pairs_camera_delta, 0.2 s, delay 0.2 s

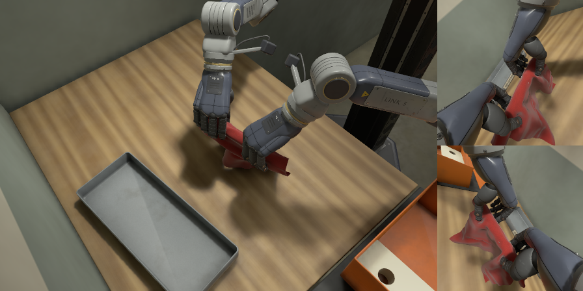R 9 -44 808, 5 58 81, -20 80 -56, 16, tips 22 35 122, 20 70 126, 3 62 125, -13 57 122, -27 59 109. L 92 19 760, 5 57 82, 96 -24 11, 20, tips 22 -25 125, 21 -66 128, 4 -55 125, -13 -49 122, -27 -52 109. Base. Camera 1574, -5 -58 -81

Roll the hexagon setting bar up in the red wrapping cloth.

R: position x=+21 y=+2 z=+44 rotation rx=-0.3 ry=-0.1 rz=+0.2 grip=-15 thumb thumb_x=-4 thumb_y=+26 thumb_z=-12 index index_x=+0 index_y=-25 index_z=-8 middle middle_x=+1 middle_y=-9 middle_z=-3 ring ring_x=+0 ring_y=+0 ring_z=+0 little little_x=+0 little_y=+0 little_z=+0 | L: position x=+24 y=+4 z=+42 rotation rx=-0.2 ry=+0.0 rz=+0.4 grip=-15 thumb thumb_x=-6 thumb_y=-7 thumb_z=-1 index index_x=+0 index_y=+13 index_z=-3 middle middle_x=+0 middle_y=+1 middle_z=+0 ring ring_x=+0 ring_y=+0 ring_z=+0 little little_x=+0 little_y=+0 little_z=+0
